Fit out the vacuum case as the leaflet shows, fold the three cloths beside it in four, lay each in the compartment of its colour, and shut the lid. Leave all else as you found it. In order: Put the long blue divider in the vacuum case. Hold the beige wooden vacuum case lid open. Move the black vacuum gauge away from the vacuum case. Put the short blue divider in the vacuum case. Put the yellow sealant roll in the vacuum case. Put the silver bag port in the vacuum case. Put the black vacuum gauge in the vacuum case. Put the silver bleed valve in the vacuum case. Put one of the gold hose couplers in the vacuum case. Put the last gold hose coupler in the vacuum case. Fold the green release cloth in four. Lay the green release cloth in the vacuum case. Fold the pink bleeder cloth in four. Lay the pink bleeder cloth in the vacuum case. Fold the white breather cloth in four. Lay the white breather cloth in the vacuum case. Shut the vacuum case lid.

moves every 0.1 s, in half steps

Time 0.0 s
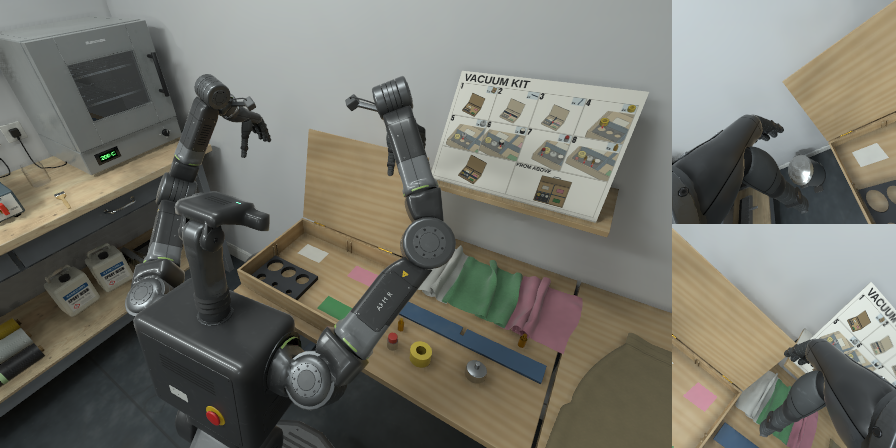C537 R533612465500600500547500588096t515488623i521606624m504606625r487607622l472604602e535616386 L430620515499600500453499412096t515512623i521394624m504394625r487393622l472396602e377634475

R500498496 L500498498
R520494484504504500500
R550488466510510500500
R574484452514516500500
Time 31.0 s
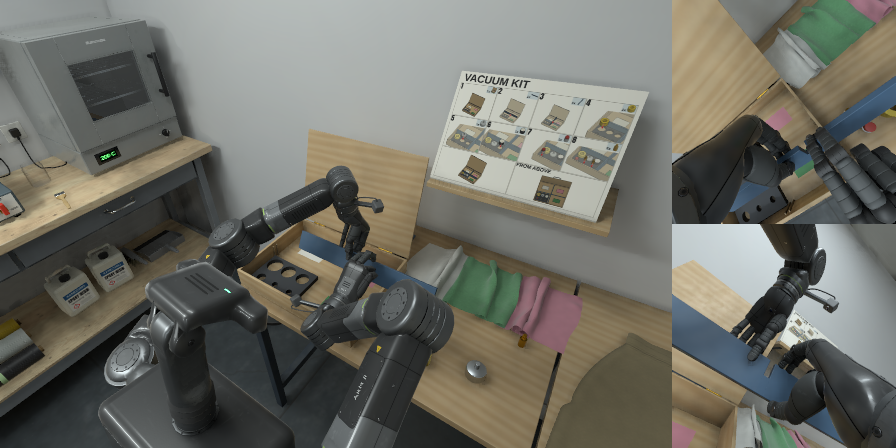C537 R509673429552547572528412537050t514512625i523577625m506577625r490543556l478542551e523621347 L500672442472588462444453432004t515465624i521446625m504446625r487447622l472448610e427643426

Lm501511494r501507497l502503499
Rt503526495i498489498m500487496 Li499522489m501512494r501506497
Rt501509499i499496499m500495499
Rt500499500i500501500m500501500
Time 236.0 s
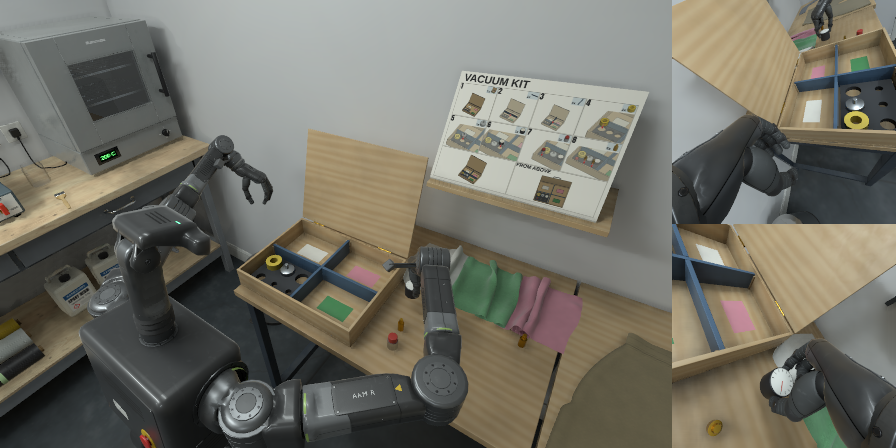C537 R543699439500600500502500600024t515519624i515571626m506545563r490542556l478542551e534660337 L418681531498599483400499502032t515477624i521430625m504430625r488430621l473428609e368653474

R444446518e496476520
R424466524e494482526
R416486526e494490528
R414498526e494494532
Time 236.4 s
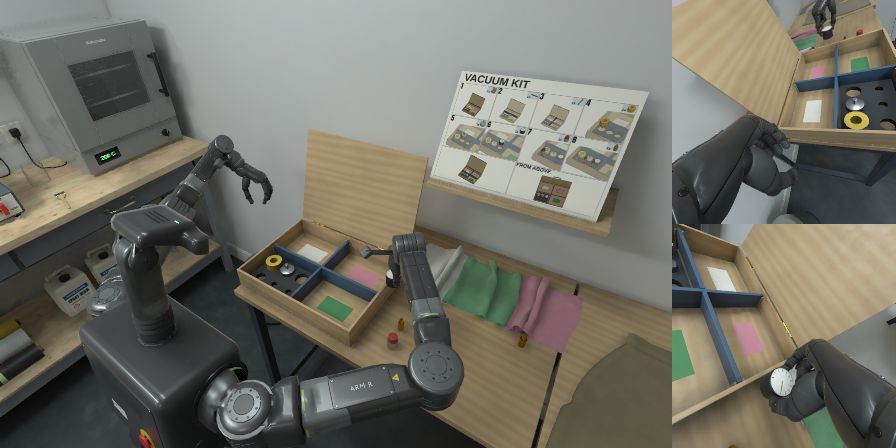C537 R528694444500600500502500600024t515519624i515571626m506545563r490542556l478542551e533656342 L417681531499599483400499502032t515477624i521430625m504430625r488430621l473428609e368653474

R412500528e492494536
R412496530e490492540
R414494528e488492544
R414498526e486492546
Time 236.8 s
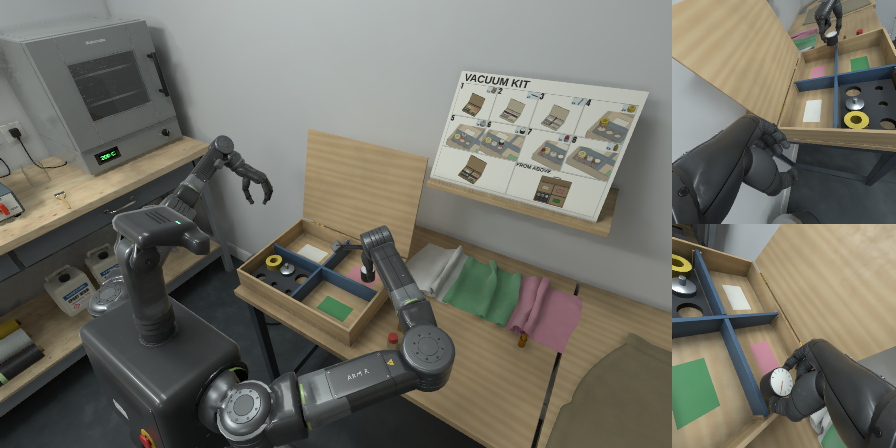C537 R510694451500600500502500600024t515519624i515571626m506545563r490542556l478542551e531655350 L417681532498599483400499502032t515477624i521430625m504430625r488430621l473428609e368653474

R414496526e482490550
R414496526e480492552
R412496528e476492556
R414500528e474494556
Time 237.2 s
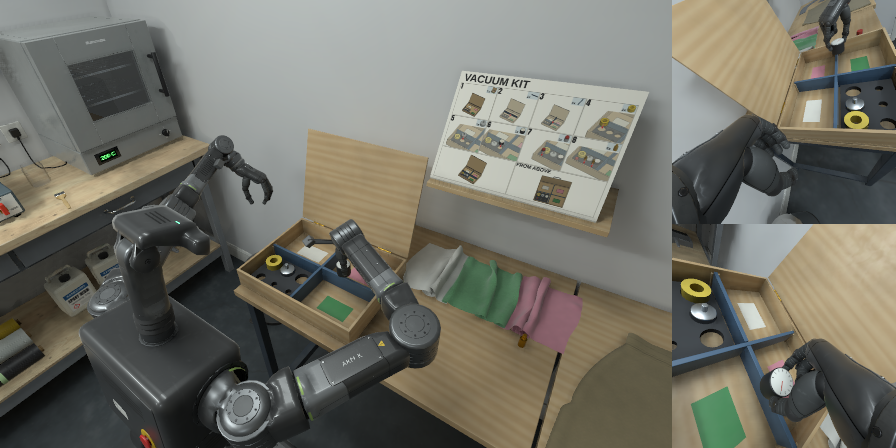C537 R492694457500600500502500600024t515519624i515571626m506545563r490542556l478542551e527652360 L417681532498599483400499502032t515477624i521430625m504430625r488430621l473428609e368653474

R414498528502500500500e470492556
R414498526e466492558
R412494526e462492560
R416496526e458494560
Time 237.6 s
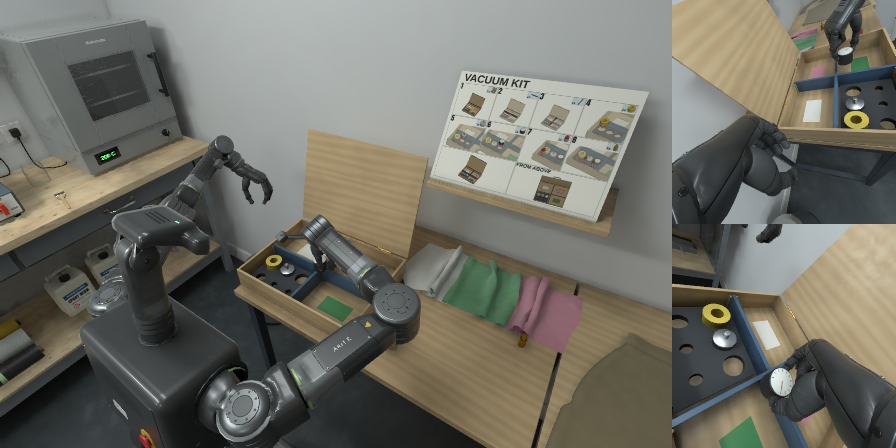C537 R474694464500600500502500600024t515519624i515571626m506545563r490542556l478542551e520650372 L417681532498599483400499502032t515477624i521430625m504430625r488430621l473428609e368653474

R416500526e456492556
R422512524
R434530518
R462538512
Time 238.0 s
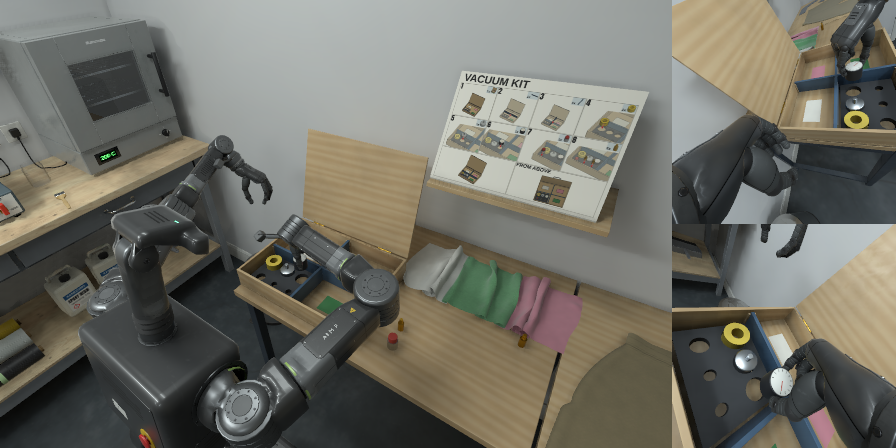C537 R458698469500600500502500600024t515519624i515571626m506545563r490542556l478542551e512651383 L417681532499599483400499502032t515477624i521430625m504430625r488430621l473428609e368653474

R486536504
R500534498
R500534496
R500534496
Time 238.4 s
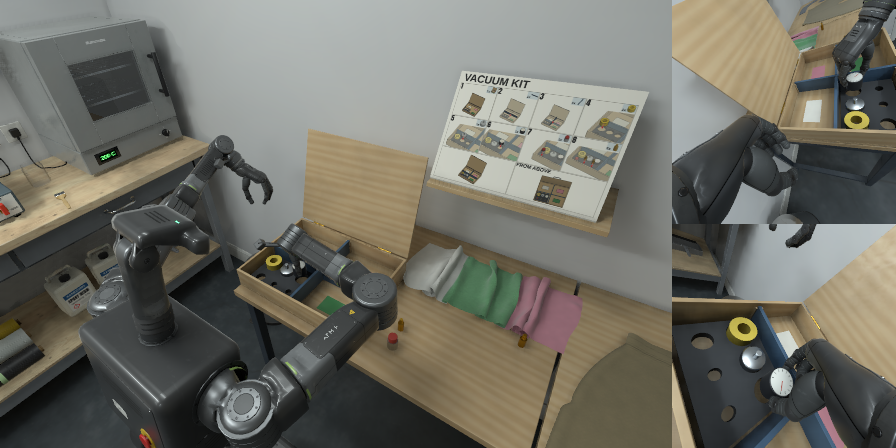C537 R458706469500600500502500600024t515519624i515571626m506545563r490542556l478542551e511655385 L418681532498599483400499502032t515477624i521430625m504430625r488430621l473428609e368653474

R500532498t503518496r500501499
R500518498
R502504498
hold
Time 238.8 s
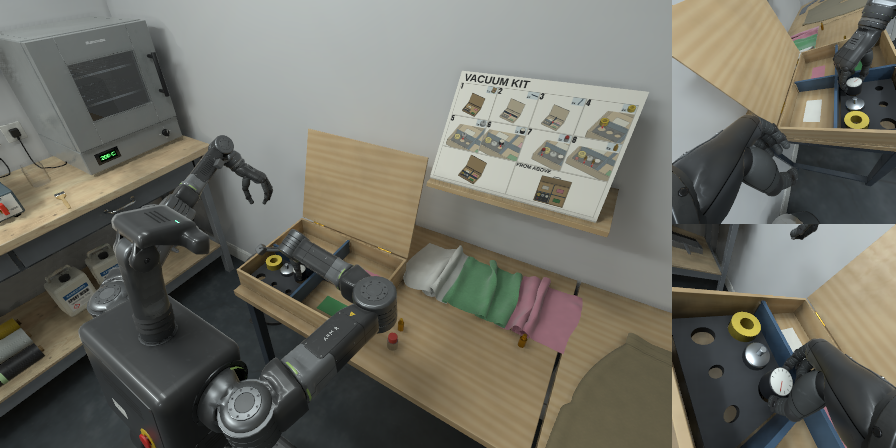C537 R458710470500600500502499600024t516519624i515571626m506545563r490543556l478542551e511658385 L417681532499599483400499502032t515477624i521430625m504430625r488430621l473428609e368653474

hold
R500498496
R502498496
R506500496t500518496
R506502496
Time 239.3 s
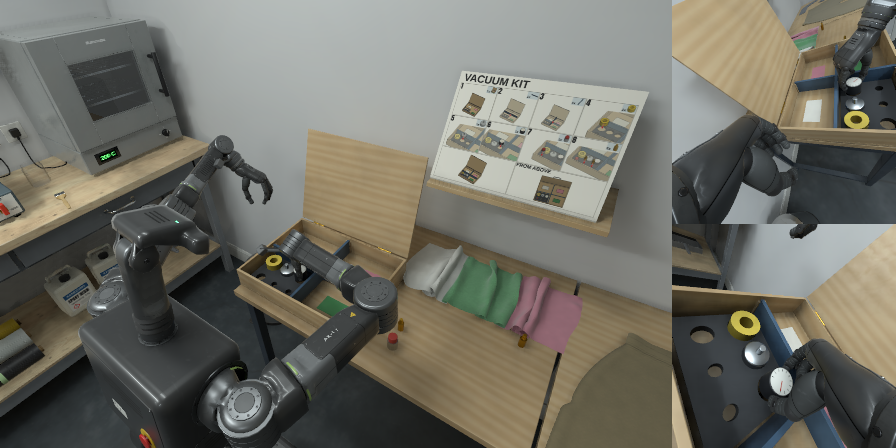C537 R459710469500600501502499600024t516520624i515571626m506545563r490543556l478542551e511658385 L417681532499599483400499502032t515477624i521430625m504430625r488430621l473428609e368653474

R504506496
R502510498
R500510498
R500510498e498502502
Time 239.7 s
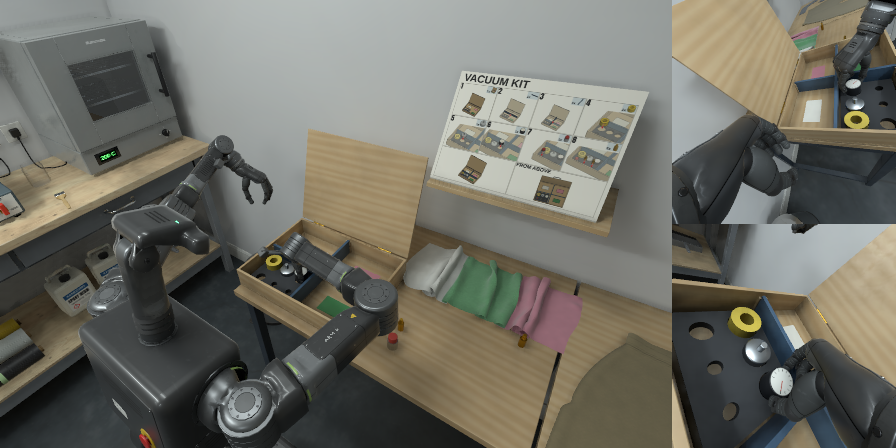C537 R459713469500600500502500600023t516520624i515571626m506545563r490543556l478542551e512660385 L417681532498599483400499502032t515477624i521430625m504430625r488430621l473428609e368653474

R500508498e498500502
R502508498
R500510496
R500510496
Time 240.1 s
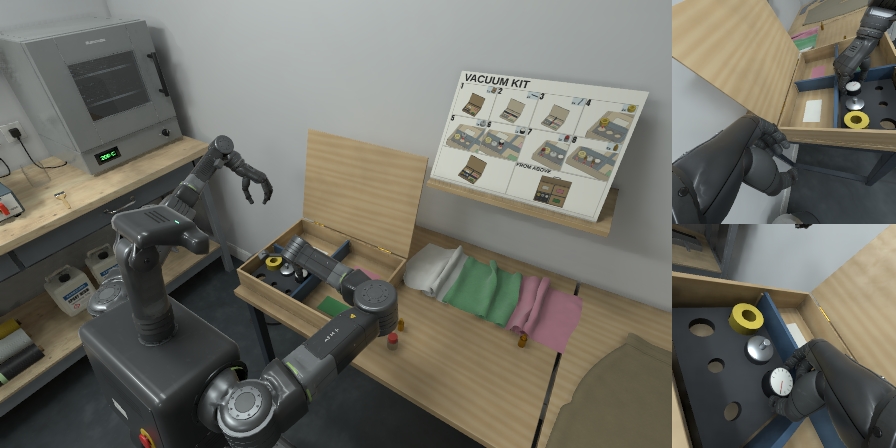C537 R459715469500600501502499600023t516520624i515571626m506545563r490543556l478542551e512660385 L417681532498599483400499502032t515477624i521430625m504430625r488430621l473428609e368653474

R500510498
R500498498
hold
hold
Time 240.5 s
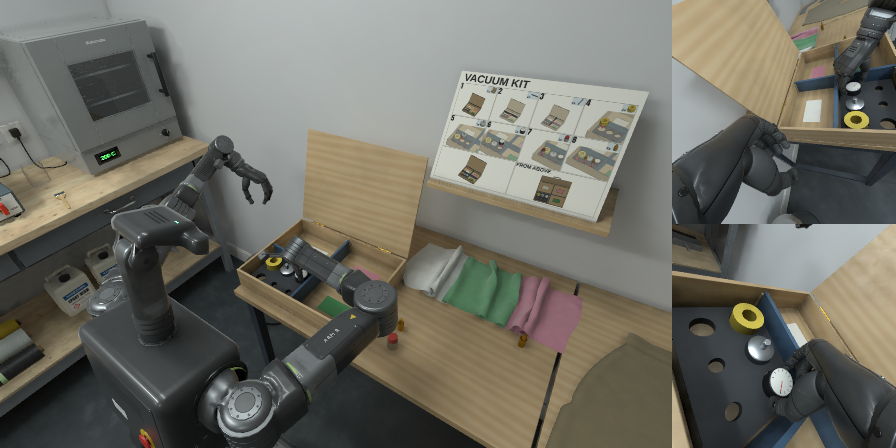C537 R459715469500600501502499600024t515519624i515571625m506545563r490543556l478542551e511661385 L417681532498599483400499502032t515477624i521430625m504430625r488430621l473428609e368653474

hold
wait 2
Rt500514498i501486497
Rt500505499i500495499
Rt500499500i500501500
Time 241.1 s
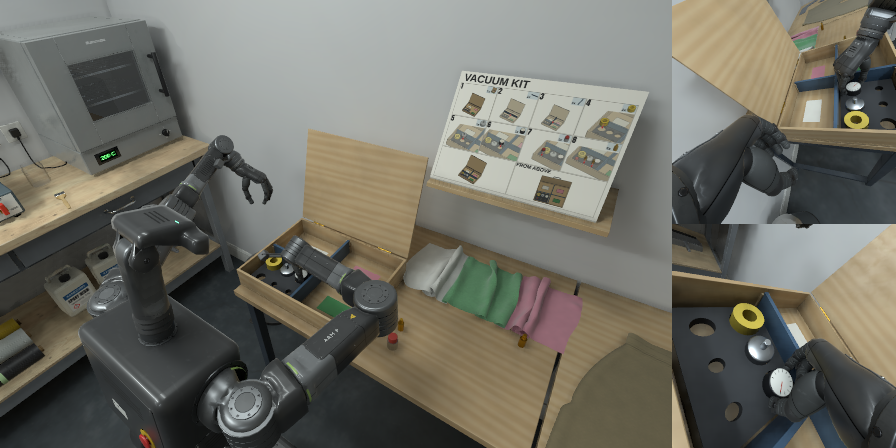C537 R459715469500600501502499600025t515518624i515571625m506545563r490543556l478542551e511661385 L417681532499599483400499502032t515477624i521430625m504430625r488430621l473428609e368653474

Rt500499500
Rt500499500i500502500
Rt500498500i500503500
Rt500496500i500507500m500499502r500499501l500499501
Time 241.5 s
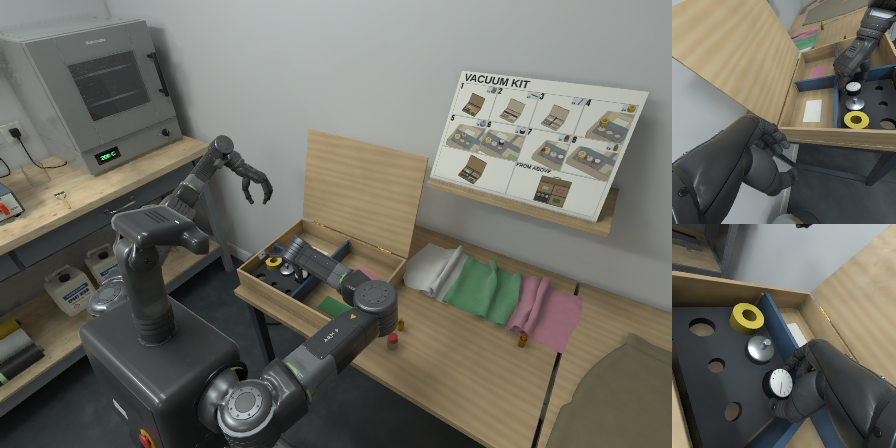C537 R459715469500600501502499600028t515516624i515573625m506545563r490543556l478542551e511661385 L417681532499599483400499502032t515477624i521430625m504430625r488430621l473428609e368653474

Rt500497500i500507500m500499505r500497503l500500503
Rt500499500i500507500m500498507r500498506l500499504
Rt500502500m500499507r500499504l501497504
Rm500500506r500500503l501498504
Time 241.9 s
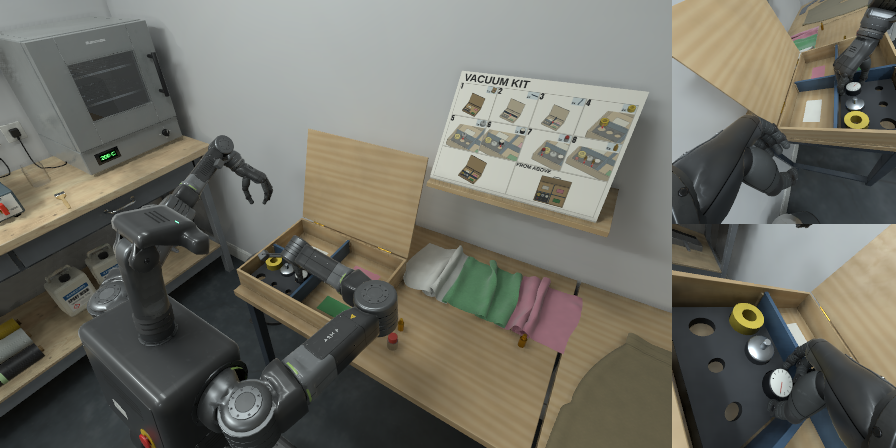C537 R459715469500600501502499600032t515514624i515581625m506543571r490540561l478539556e511661385 L417681532499599483400499502032t515477624i521430625m504430625r488430621l473428609e368653474

Rt500502500i500500499m500501504r500500505l501499505
Rt500507499i500493499m500500501r500500504l501500503
Rt501512499i501487499m500500497r500501500l500501499
Rt501515498i501486499r500500497l501500497
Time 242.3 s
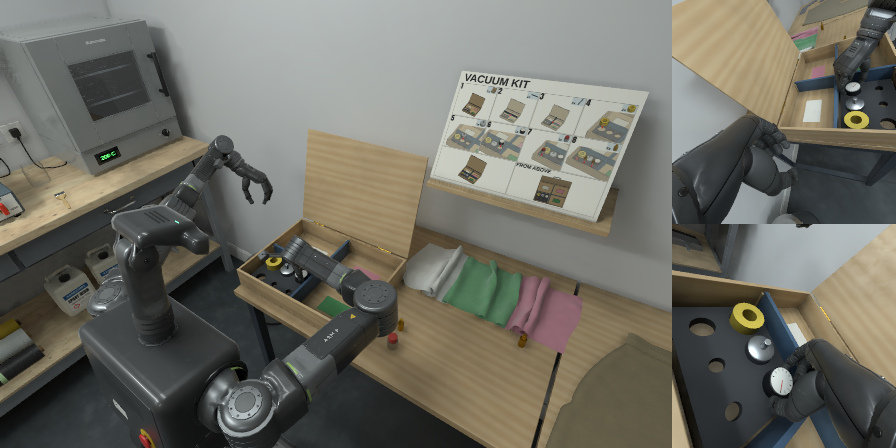C537 R459715469500600500502500600024t515520624i515574625m506543572r490540564l479539558e511661385 L417681532499599483400499502032t515477624i521430625m504430625r488430621l473428609e368653474

Rt500496501i500504501m500500502r500500502l500500501
R502488498t500494500r500500502l500500502
R502472498t499493500i499506500r500500502l500500502
R500456498t500497500i500503500r500500501l500500501
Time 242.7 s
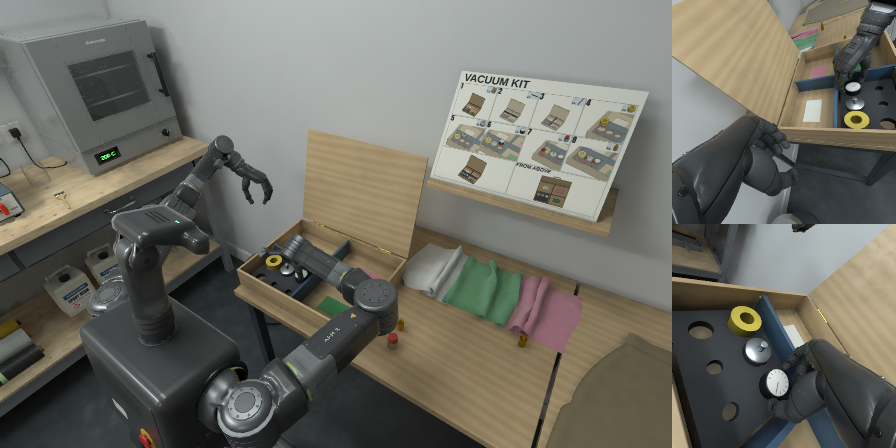C537 R459712470500600501502499600032t515514624i515579625m506543574r490540565l479539559e512659385 L417681532498599483400499502032t515477624i521430625m504430625r488430621l473428609e368653474

R500448496i500501500
R500444496t500501500i500499500r500500501
R500444496
R500458496t500501500
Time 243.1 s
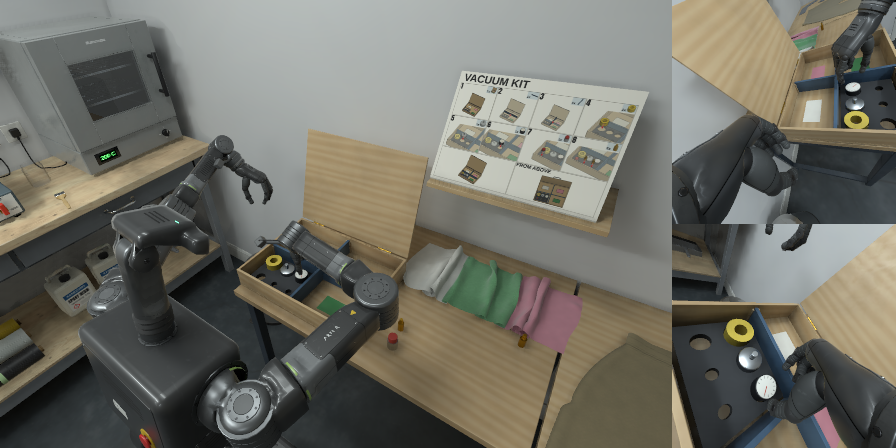C537 R459701469500600501502499600031t515515624i515579625m506543574r490540566l478539560e512654384 L417681532499599483400499502032t515477624i521430625m504430625r488430621l473428609e368653474

R500476498
hold
hold
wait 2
R502498496
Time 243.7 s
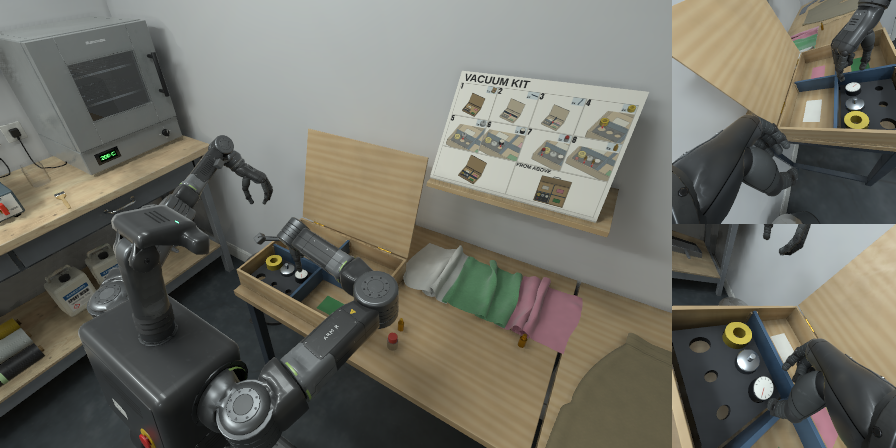C537 R459700469500600501502499600031t515515624i515578625m506543574r490540566l478539560e511653384 L417681532498599483400499502032t515477624i521430625m504430625r488430621l473428609e368653474

hold
R502498496
hold
hold
R528482470t500502500i500498500e524486472
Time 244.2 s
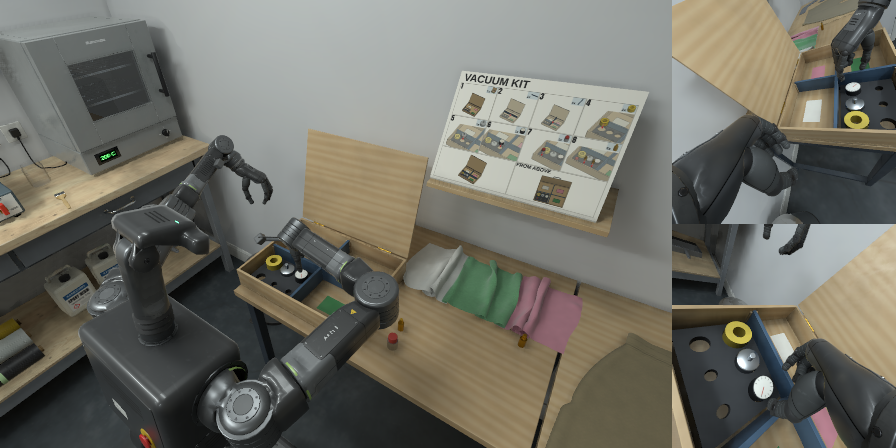C537 R459699469500600500502500600030t515515624i515578625m506543574r490540566l478539560e512653384 L417681532499599483400499502032t515477624i521430625m504430625r488430621l473428609e368653474

R558468444500496500500t500507499i501493499m500500499r500500499l500500499e550480438
R578472426500494502500t500502500i501498500m499500500r500500501l501500500
R582488420500494502500t500508499i501492499m500500498r500500499l501500499
R584500418500494500500t500498500i500502500m500500501r500500501l501500500
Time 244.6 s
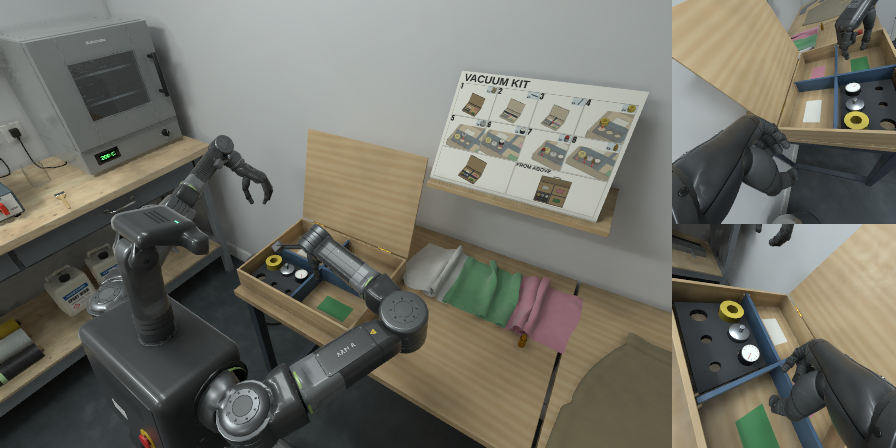C537 R475695454500600501499499600022t515521624i516572625m506543573r490540566l479539559e523651368 L418681531498599483400499502032t515477624i521430625m504430625r488430621l473428609e368653474

R582500420500494500500i499502500
R584500418498494500500m500500501e542508394
R584498418498492500500e532506394
R584498418498492500500e526510390
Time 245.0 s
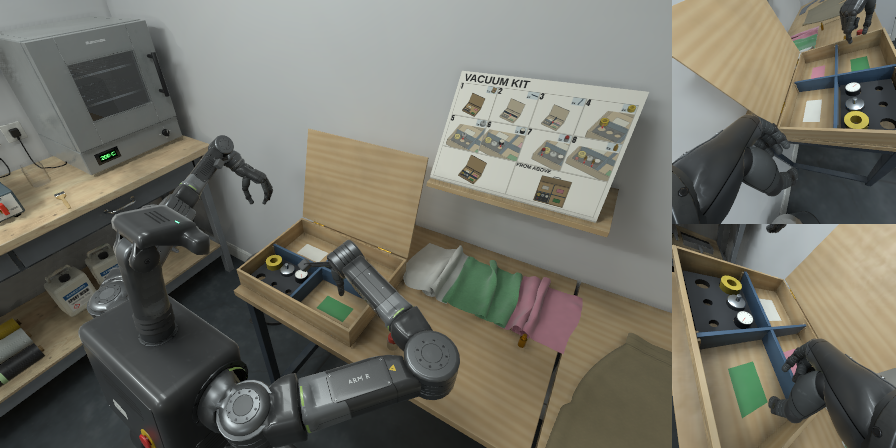C537 R493696437500600501493499600027t515518624i515576625m506543574r490540566l479539559e532654345 L417681532499599483400499502032t515477624i521430625m504430625r488430621l473428609e368653474

R582500420500494500500e516514396
R582500422500494500500e508512400
R582500424498494500500
R582500422498494500500
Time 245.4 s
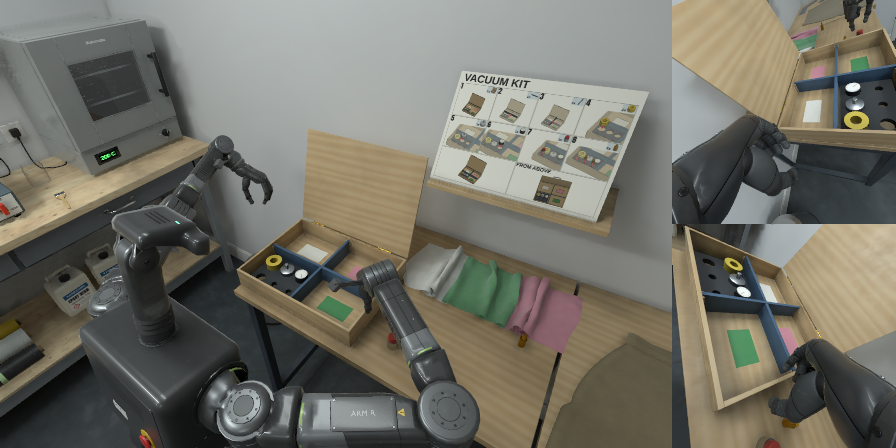C537 R510696420500600501489499599027t515518624i515576625m506543574r490540566l479539559e534656323 L417681531498599483400499502032t515477624i521430625m504430625r488430621l473428609e368653474

R578502424500494500500
R562516438500494500500
R544530458
R536540468498498500500
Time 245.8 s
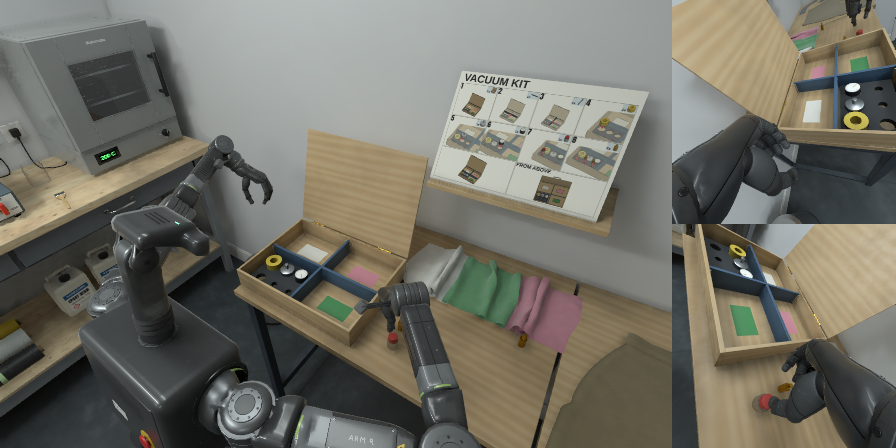C537 R522701409500600501486499599027t515518624i515576625m506543574r490540566l479539559e532660308 L418681531498599483400499502032t515477624i521430625m504430625r488430621l473428609e368653474

R530538472
R518524480
hold
hold
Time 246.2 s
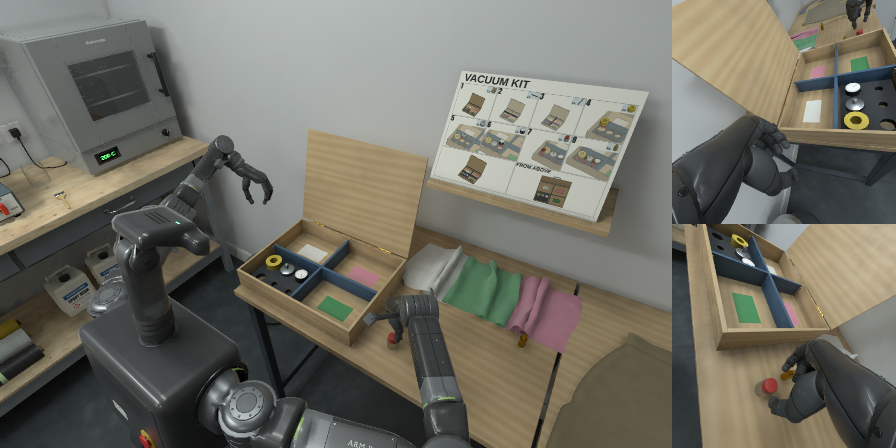C537 R526705405500600500486500599027t515518624i515576625m506543574r490540566l479539559e531661304 L418681531498599483400499502032t515477624i521430625m504430625r488430621l473428609e368653474

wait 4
R498496500
hold
R498498500
hold
hold
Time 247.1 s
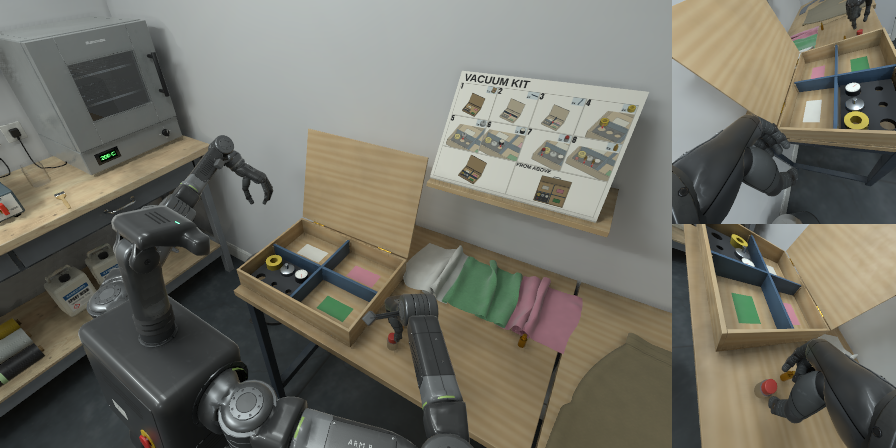C537 R525705406500600500486500599027t515518624i515576625m506543574r490540566l479539559e531661304 L418681531498599483400499502032t515477624i521430625m504430625r488430621l473428609e368653474

R498508500
R498520500
R498526500
R498528500
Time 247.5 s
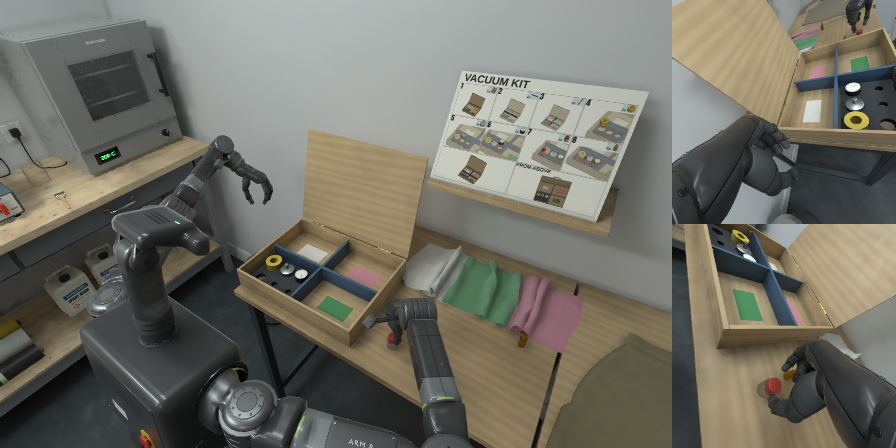C537 R525709406500600500486500599027t515518624i515576625m506543574r490540566l479539559e531662304 L418681531498599483400499502032t515477624i521430625m504430625r488430621l473428609e368653474

R500530500
R500528500
R498518500
R498504500
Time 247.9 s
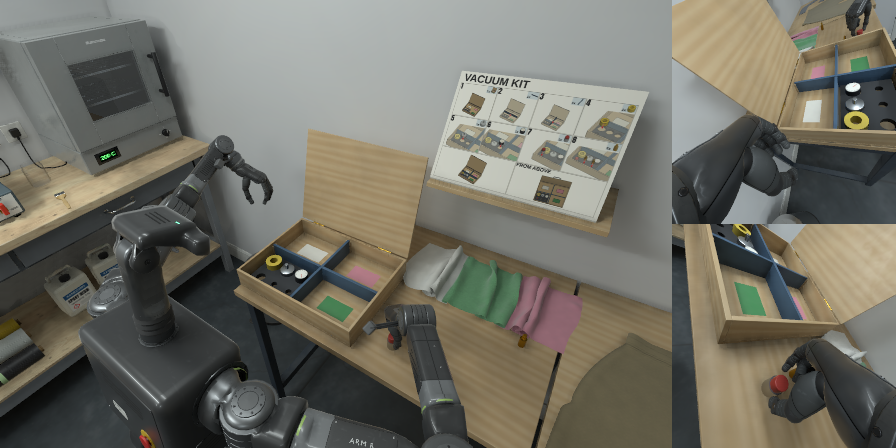C537 R525714406500600500486500599027t515518624i515576625m506543574r490540566l479539559e531664305 L418681531498599483400499502032t515477624i521430625m504430625r488430621l473428609e368653474

hold
hold
Rt500505500i500496500
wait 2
Rt500504500i500496500
hold
Rt500503500i500496500
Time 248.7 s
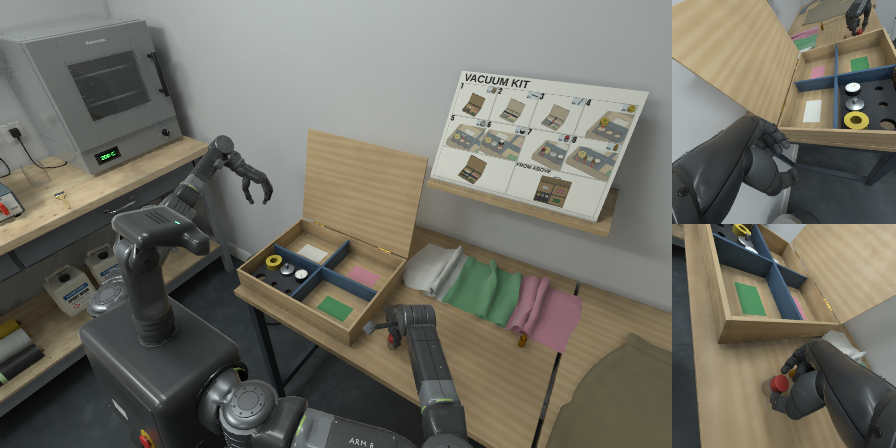C537 R525714406500600500486500599017t515524624i515570625m506543574r490540566l479539559e531664305 L418681531498599483400499502032t515477624i521430625m504430625r488430621l473428609e368653474

Rt500503500i500496500
Rt500503500
Rt500503500i500496500
Rt500504500i500496500
Ri500496500
Rt499500500i499500500
Rt500505499i501495499m500500499r500500499
Rt501510497i502490497m500500497r500500497l500500498
Rt501514496i502486496l500500497
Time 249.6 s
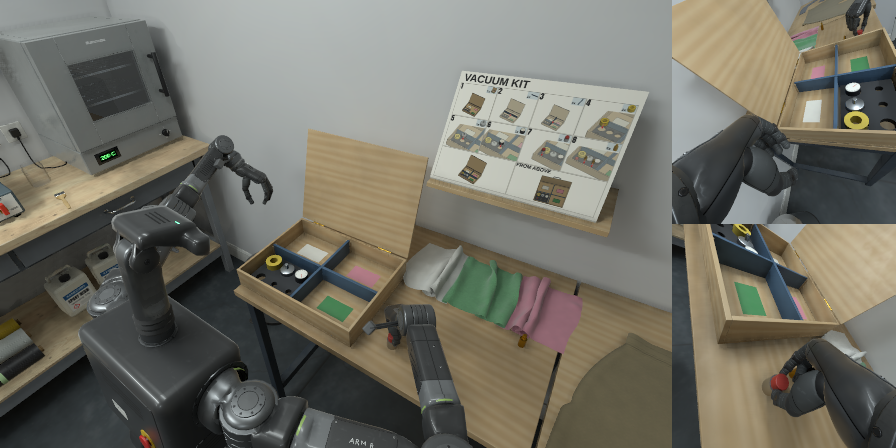C537 R525714406500600500486500599010t515529624i516565625m506543572r490540565l479539558e531664305 L418681531498599483400499502032t515477624i521430625m504430625r488430621l473428609e368653474

Rm500500497r500500497
Rt501514496i502487496m500500497r500500497l501500497
Rm500500497r500500497
Rm500500497r500500497l501501498
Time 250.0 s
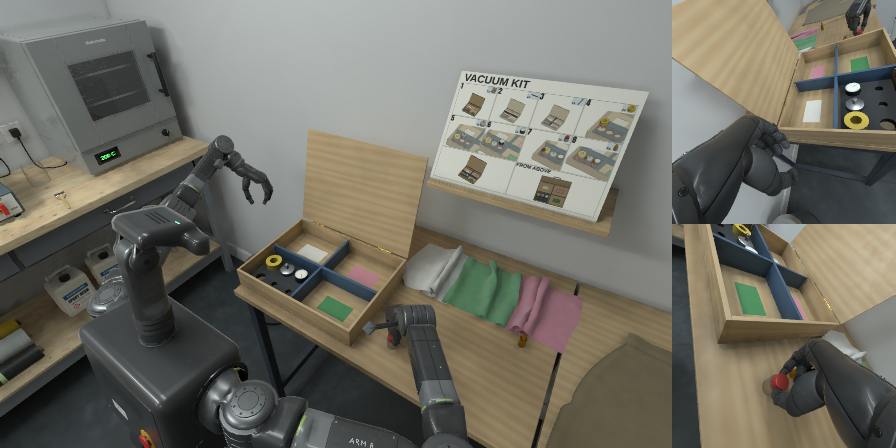C537 R525714406500600500486500599010t515529624i516564625m506543569r490540561l479539555e531664305 L418681531498599483400499502032t515477624i521430625m504430625r488430621l473428609e368653474

Rt501513497m500500497r500500497l500500498
hold
R498496498m500500497r500501497l500500498
R498486498
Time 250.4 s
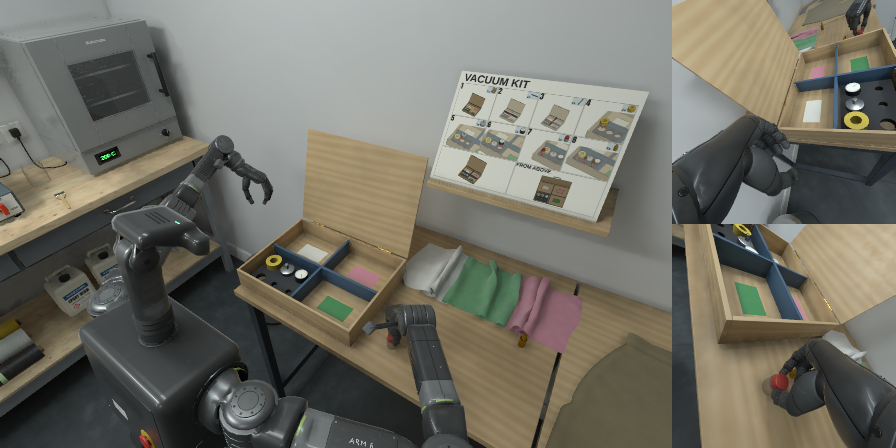C537 R525714406500600500486500599010t515529624i516564625m506544566r491540558l479540553e531664305 L418681531498599483400499502032t515477624i521430625m504430625r488430621l473428609e368653474

R498472498e500488500
R498452500m500501498r499501499l500501499e500482500
R494434502500498500500
R492426502
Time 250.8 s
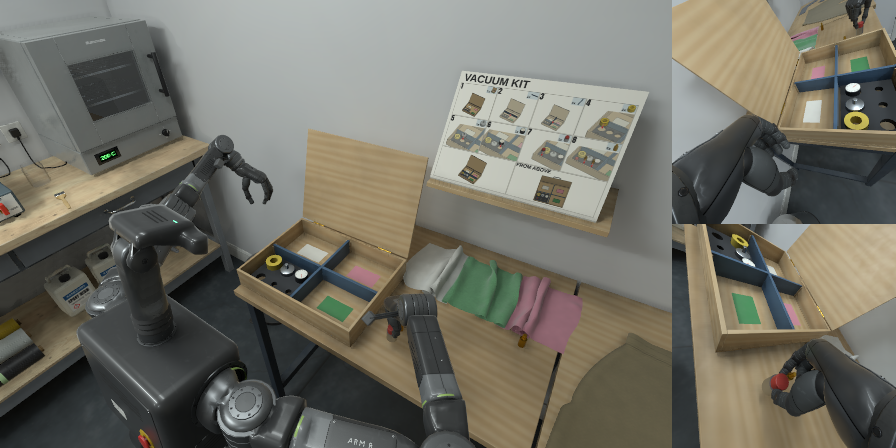C537 R525704406500600500485500599010t515529624i516564625m506544563r490541557l479541552e531661305 L418681531498599483400499502032t515477624i521430625m504430625r488430621l473428609e369652474

R488426504m500501499r500502499l500501499
R472434516500498500500
R452446528500496500500
R434470538500496500500
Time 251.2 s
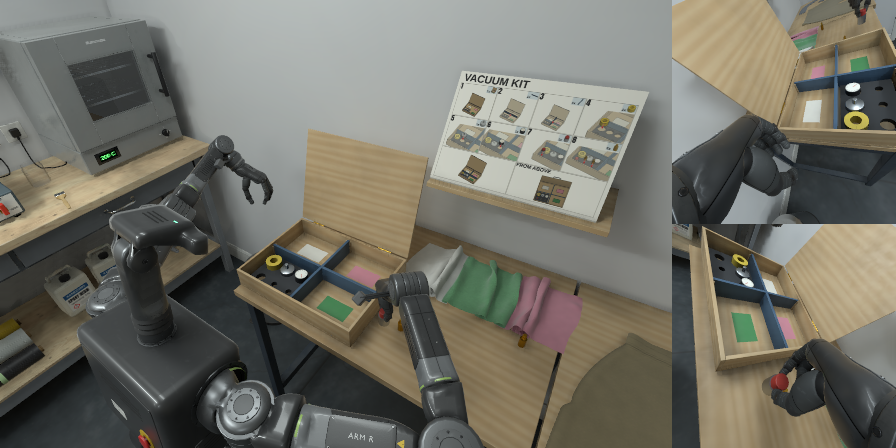C537 R520693410500600500483500599011t515529624i516564625m506545563r490543556l478541551e532658310 L418681531498599483400499502032t515477624i521430625m504430625r488430621l473428609e369652474

R424486546500496500500e510484560
R422498548500496500500
R422498548502496500500
R420498548502496500500
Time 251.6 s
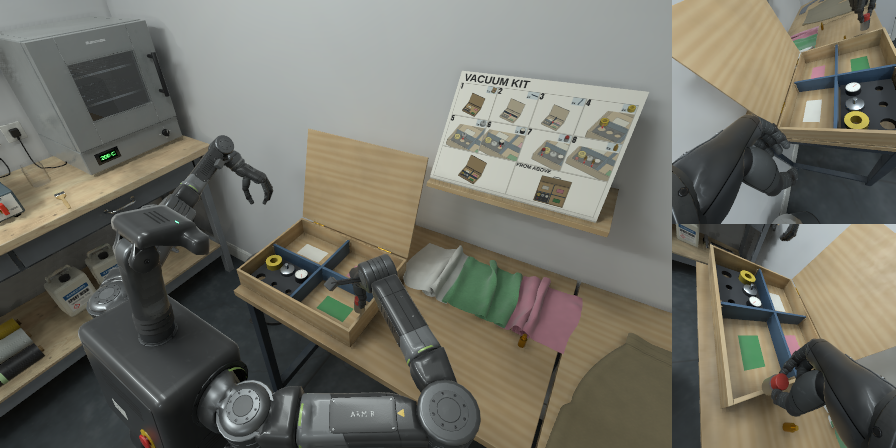C537 R502691421500600500480500598011t515529624i516564625m506545563r490543556l478541551e534655323 L418681532498599483400499502032t515477624i521430625m504430625r488430621l473428609e368653474

R422498548500496500500
R422498550500496500500t502513496i501487496e494482582
R422496550
R420496548502496500500
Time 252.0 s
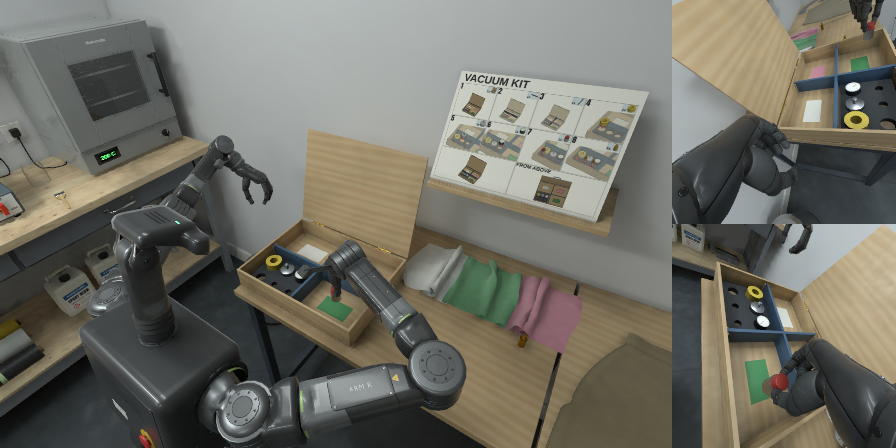C537 R486691432500600500478500598010t516529624i515564625m507545563r490543556l478541551e533652340 L417681532498599483400499502032t515477624i521430625m504430625r488430621l473428609e368653474

R422496546502496500500
R422498546500496500500
R422498546
R422498548502496500500e466484578
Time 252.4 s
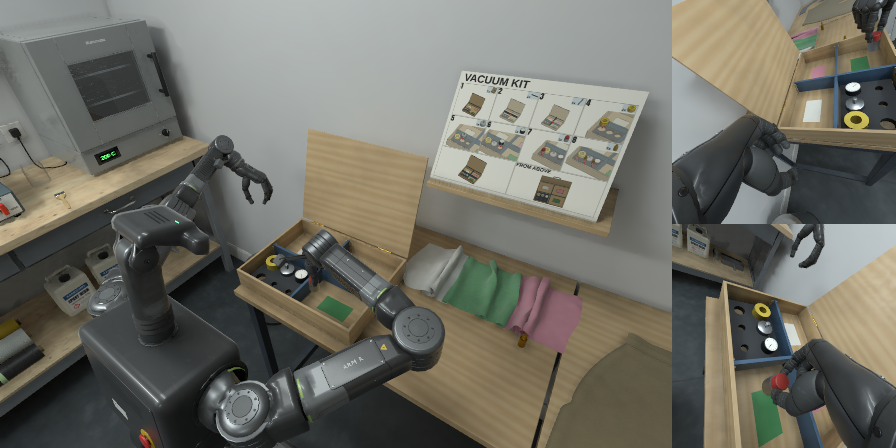C537 R469691443500600500475500597010t516529624i515564625m507545562r490543556l478541551e528650357 L417681532498599483400499502032t515477624i521430625m504430625r488430621l473428609e368653474

R422498548502496500500
R424496546502496500500
R424496544
R422496546502496500500
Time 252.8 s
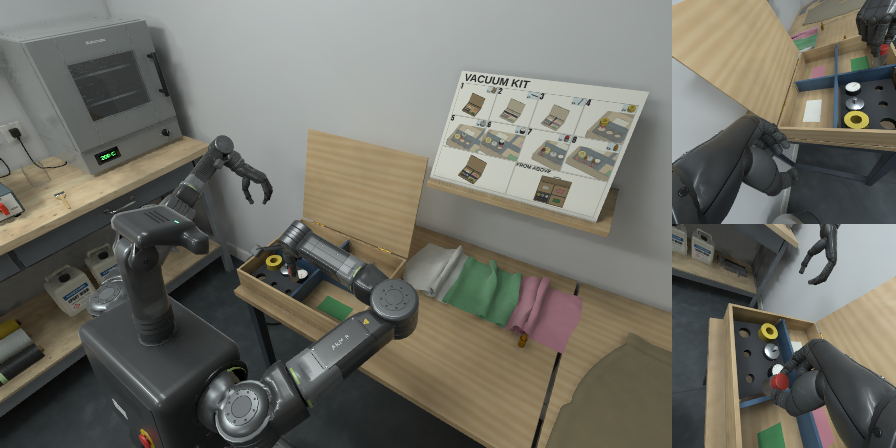C537 R453691453500600500473500596010t516529624i515564625m507545562r490543556l478541551e519648373 L417681532498599483400499502032t515477624i521430625m504430625r488430621l473428609e368653474

R422498546500496500500
R424498546e442496564
R424496544502496502500e438492560
R424496544
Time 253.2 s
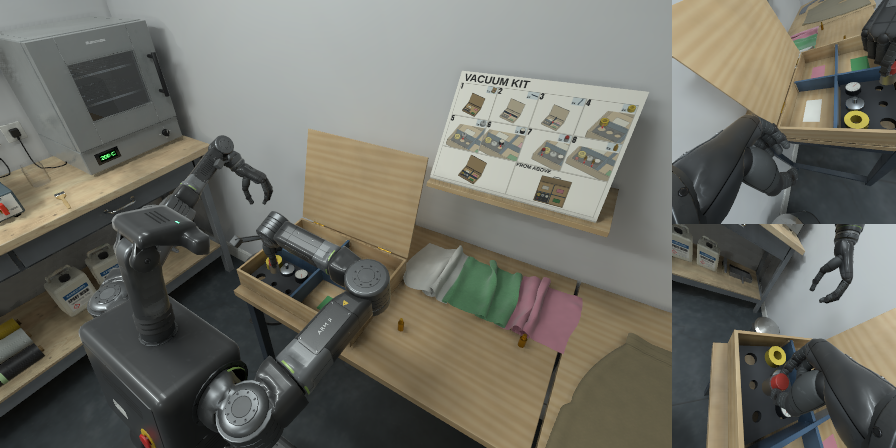C537 R437691464500600500470500595010t516529624i515564625m507545562r490543556l478541551e507647387 L417681532498599483400499502032t515477624i521430625m504430625r488430621l473428609e368653474

R424498544502496500500
R430514542
R440530536
R464538520
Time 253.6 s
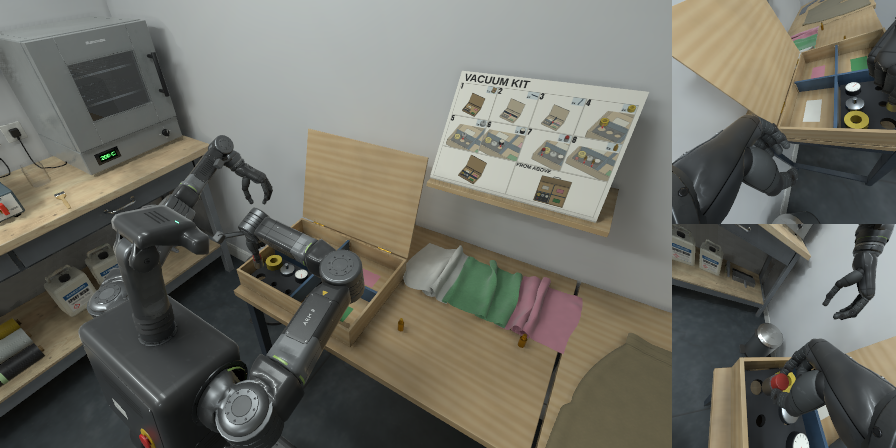C537 R423696472500600500469500595010t516529624i515564625m507545562r490543556l478541551e494649398 L417681532499599483400499502032t515477624i521430625m504430625r488430621l473428609e368653474

R488536506
R502532498t499513496e500516502
R502532496e498512502
R500534498
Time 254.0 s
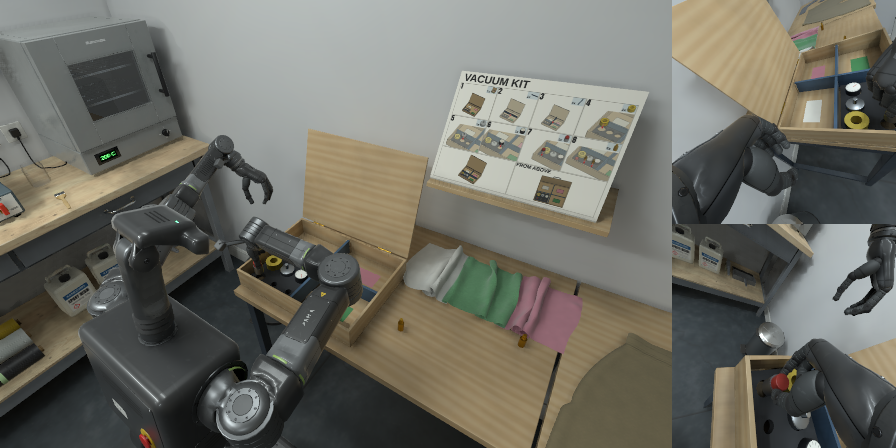C537 R423703473500600500469500595010t515529624i515564625m507545562r490543556l478541551e492652399 L418681532498599483400499502032t515477624i521430625m504430625r488430621l473428609e368653474

R500532498
R502522498
R502506496
hold
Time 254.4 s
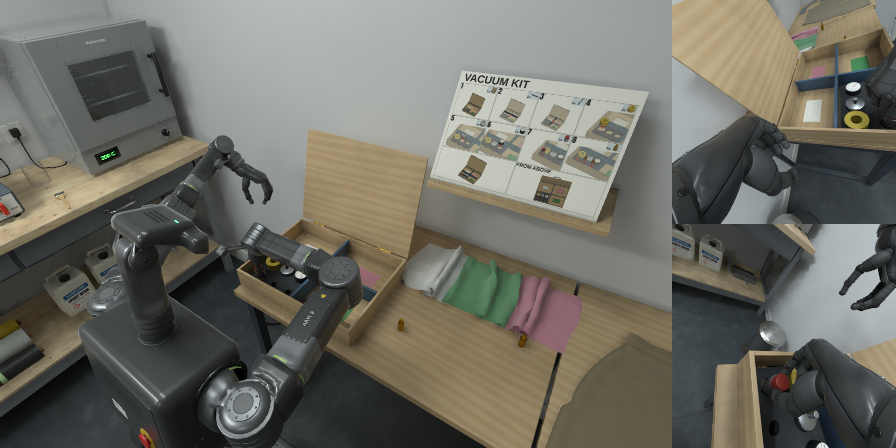C537 R423707473500600500469500595010t515529624i515564625m507545562r490543556l478541551e493655399 L417681532498599483400499502032t515477624i521430625m504430625r488430621l473428609e368653474

hold
R500496498
R500498500500498500500
R500500500
R500502500
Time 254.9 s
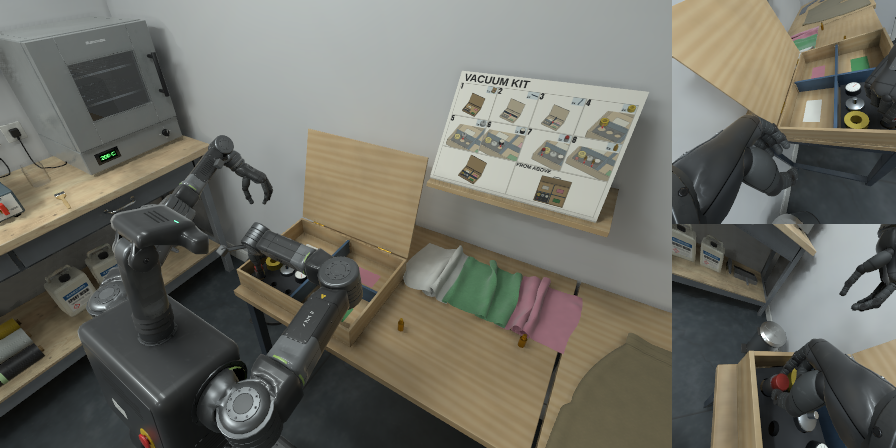C537 R423707473500600500468500595010t515529624i515564625m507545562r490543556l478541551e492655399 L417681532499599483400499502032t515477624i521430625m504430625r488430621l473428609e368653474

R500504498
R500508498
R500508498e498518502
R500508498e500524502
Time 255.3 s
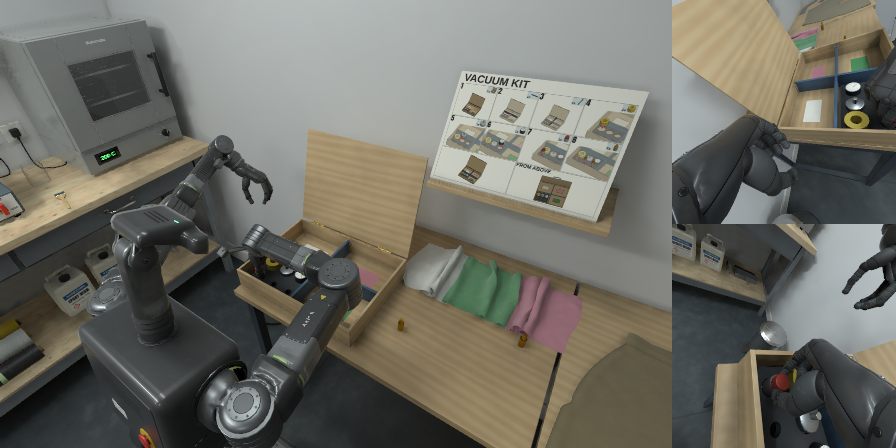C537 R423709474500600500468500595010t515529624i515564625m507545562r490543556l478541551e492657399 L417681532499599483400499502032t515477624i521430625m504430625r488430621l473428609e368653474

R500508496e500526502
R502508496e500522500
R502506496
R500506496
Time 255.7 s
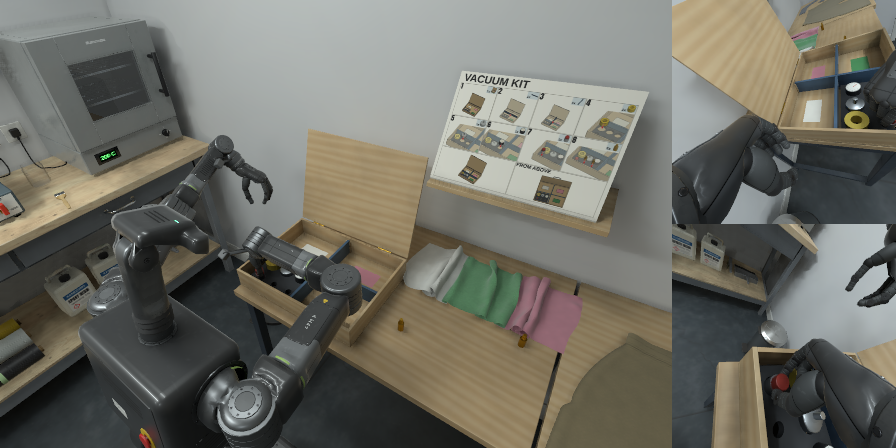C537 R423711473500600500468500595010t515529624i515564625m507545562r490543556l478541551e493661399 L417681532499599483400499502032t515477624i521430625m504430625r488430621l473428609e368653474

R500510498
R500508498t502513496
hold
R500496498
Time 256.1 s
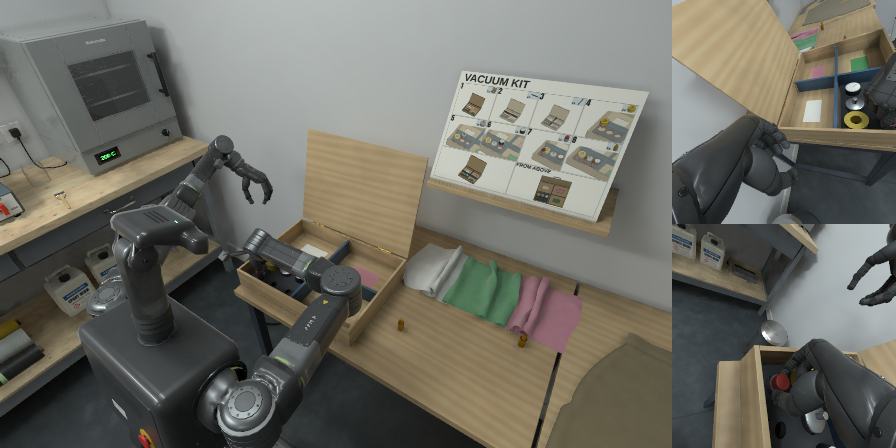C537 R423713473500600501468499595010t515529624i515564625m507545562r490543556l478541551e493662399 L417681532499599483400499502032t515477624i521430625m504430625r488430621l473428609e368653474

hold
R500498498
hold
hold
hold
